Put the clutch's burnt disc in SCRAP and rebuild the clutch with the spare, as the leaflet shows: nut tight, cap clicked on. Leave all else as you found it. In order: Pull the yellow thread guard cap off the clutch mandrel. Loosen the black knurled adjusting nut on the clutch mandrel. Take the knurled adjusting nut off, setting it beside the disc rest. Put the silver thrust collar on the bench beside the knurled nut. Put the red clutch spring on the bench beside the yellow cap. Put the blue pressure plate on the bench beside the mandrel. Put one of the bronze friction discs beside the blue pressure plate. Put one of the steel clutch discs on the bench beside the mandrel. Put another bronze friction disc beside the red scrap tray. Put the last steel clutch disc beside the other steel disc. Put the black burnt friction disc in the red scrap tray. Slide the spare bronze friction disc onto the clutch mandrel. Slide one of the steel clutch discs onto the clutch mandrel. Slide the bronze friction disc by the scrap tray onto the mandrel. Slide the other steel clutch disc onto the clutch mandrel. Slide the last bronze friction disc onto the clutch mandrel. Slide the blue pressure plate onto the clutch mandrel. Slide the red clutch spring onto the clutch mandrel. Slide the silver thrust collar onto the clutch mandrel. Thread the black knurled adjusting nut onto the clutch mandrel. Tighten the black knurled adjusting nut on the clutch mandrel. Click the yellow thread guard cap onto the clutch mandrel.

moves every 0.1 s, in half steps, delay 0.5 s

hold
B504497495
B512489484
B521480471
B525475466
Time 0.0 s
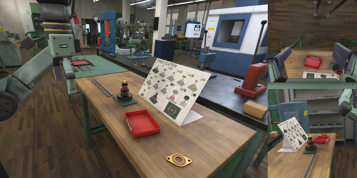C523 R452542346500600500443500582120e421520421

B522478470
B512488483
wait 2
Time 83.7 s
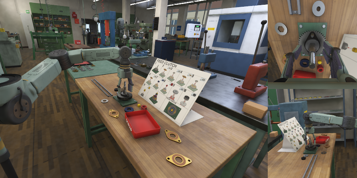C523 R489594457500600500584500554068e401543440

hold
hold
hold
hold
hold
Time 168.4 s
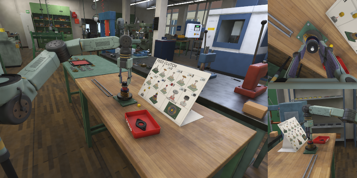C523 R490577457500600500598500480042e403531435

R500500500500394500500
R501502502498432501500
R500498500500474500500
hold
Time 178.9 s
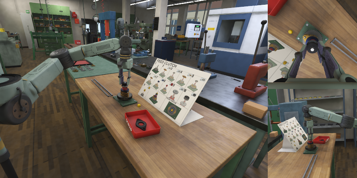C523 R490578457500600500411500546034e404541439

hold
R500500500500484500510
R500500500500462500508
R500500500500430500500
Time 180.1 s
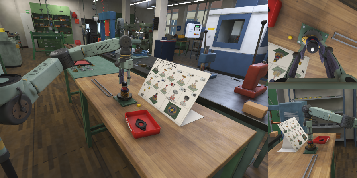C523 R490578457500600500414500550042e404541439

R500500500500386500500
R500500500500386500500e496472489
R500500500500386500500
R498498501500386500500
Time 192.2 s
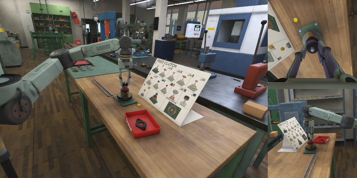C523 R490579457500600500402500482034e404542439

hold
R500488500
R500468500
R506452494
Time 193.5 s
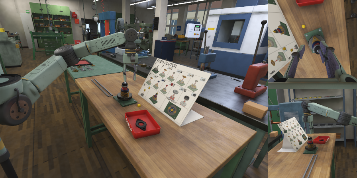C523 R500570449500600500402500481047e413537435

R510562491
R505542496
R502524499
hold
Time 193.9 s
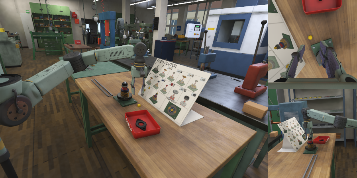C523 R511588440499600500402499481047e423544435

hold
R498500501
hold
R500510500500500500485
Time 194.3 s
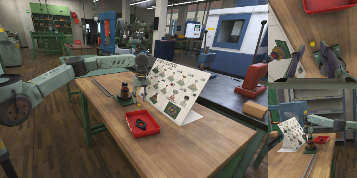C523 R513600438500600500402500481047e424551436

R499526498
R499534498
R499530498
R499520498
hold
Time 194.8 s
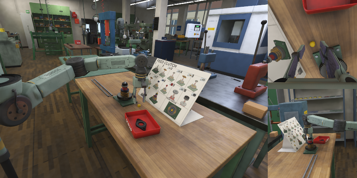C523 R513601439500600500402500481047e424551436

hold
hold
R500500500500500500479
hold
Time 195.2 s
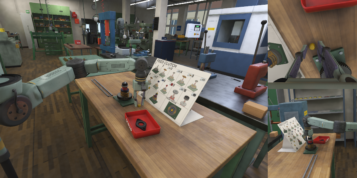C523 R513606438500600500402500481032e423554437

hold
hold
hold
hold
hold
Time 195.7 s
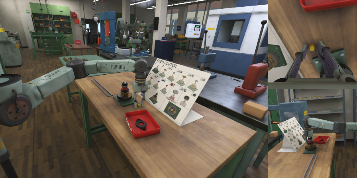C523 R513608438500600500402500481032e423555437

hold
R500496500500500500490
R500482500
R499462502
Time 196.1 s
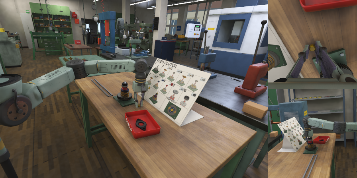C523 R513608438500600500402500481019e423555437

R494434506
R487412512
R475402520
R465402530
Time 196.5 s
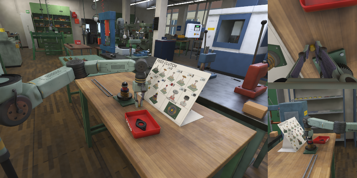C523 R513607438500600500402500481018e423554437

R455410539
R446418544
R441432547
R440444550
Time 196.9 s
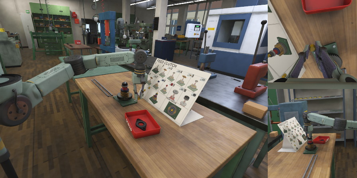C523 R511593440500600500402500481018e423548436

R445464546
R454486539
R472506525
R486514510
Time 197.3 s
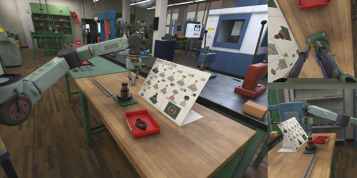C523 R501574448500600500402500481018e416539435

R497512503
hold
hold
hold
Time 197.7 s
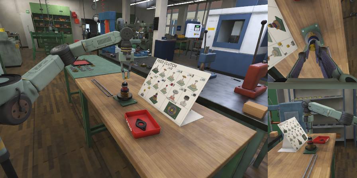C523 R490568457500600500402500481018e408536436

hold
hold
R502502499
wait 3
R499510498
R499522498
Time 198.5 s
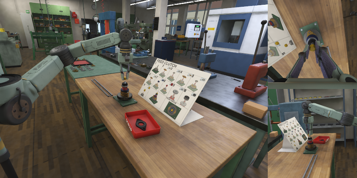C523 R489570457500600500402500481018e406537437

R500530500
R500530500
R500524500
R500516500
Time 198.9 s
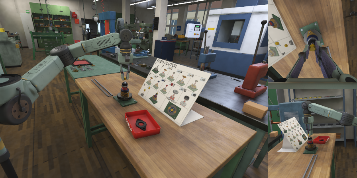C523 R490570457500600500402500481018e406537437

R501512502498500501500
R501508502
R500502500
R502496499
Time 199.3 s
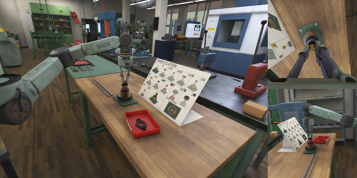C523 R490575457500600500402500481018e405540438

R502494499
R500492500
hold
hold
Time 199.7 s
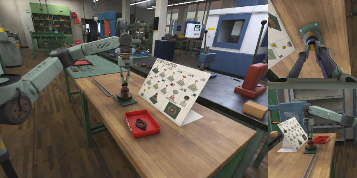C523 R490575457500600500402500481018e405540438

R500500500
hold
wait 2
R500500500500500500522
hold
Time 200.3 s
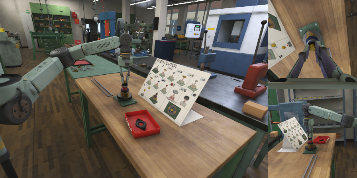C523 R490575457500600500402500481018e405540438

hold
hold
hold
hold
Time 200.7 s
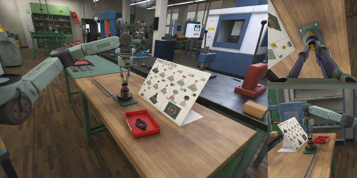C523 R490575457500600500402500481018e405540438

R500492500
R500476500
R499454498
R493436492
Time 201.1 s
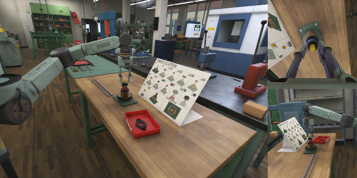C523 R490575457500600500402500481040e405540438

R481428479
R460440460
R446454446
R439470439
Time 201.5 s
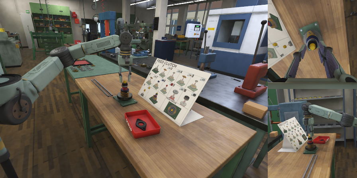C523 R490572457500600500402500481040e406539438

R443484444
R452494454
R464498463
R475500474
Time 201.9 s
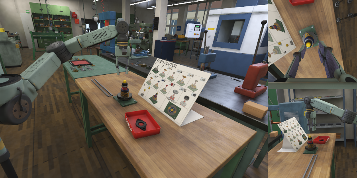C523 R484559451500600500402500481040e403532435

R487502485
hold
R499500498
hold
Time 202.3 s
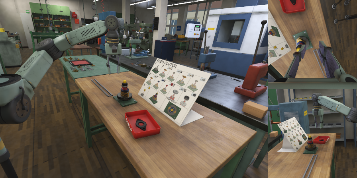C523 R473555440500600500402500481040e391530435

hold
hold
hold
hold
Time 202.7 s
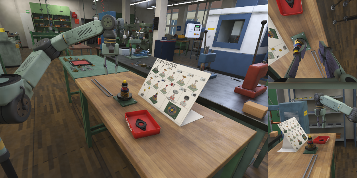C523 R471555437500600500402500480040e388530435

hold
hold
hold
hold
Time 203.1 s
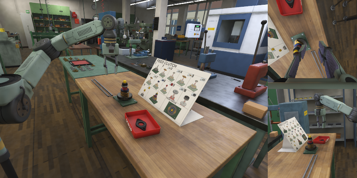C523 R471555437500600500402500481040e388530435

hold
hold
hold
hold
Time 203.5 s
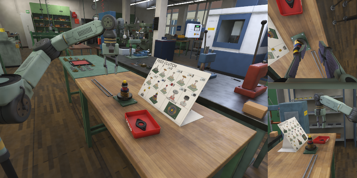C523 R471555437500600500402500481040e388530435

done
